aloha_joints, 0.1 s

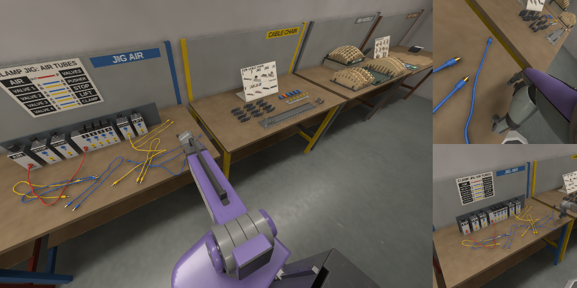R joints 16 79 70 -24 -67 77, 604 -214 31, 5 21 -98, 10 -97 -21, 47, tips 15 6 119, 15 100 117, 6 36 87, -8 31 79, -18 33 70. Torso joints 708. Base. Camera 17 118 838, 51 -45 -73, -66 -75 0
[0.282, 1.372, 0.070, -0.415, -1.173, 1.340, 0.50, 0.015, 0.006, 0.119, 0.015, 0.100, 0.117, 0.006, 0.036, 0.087, -0.008, 0.031, 0.079, -0.018, 0.033, 0.070, 0.708, 0.000, 0.000, 0.000]

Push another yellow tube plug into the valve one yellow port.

[0.290, 1.423, 0.056, -0.402, -1.218, 1.309, 0.45, 0.015, 0.006, 0.118, 0.015, 0.090, 0.119, 0.006, 0.036, 0.087, -0.008, 0.031, 0.078, -0.018, 0.033, 0.071, 0.708, 0.000, 0.000, 0.000]
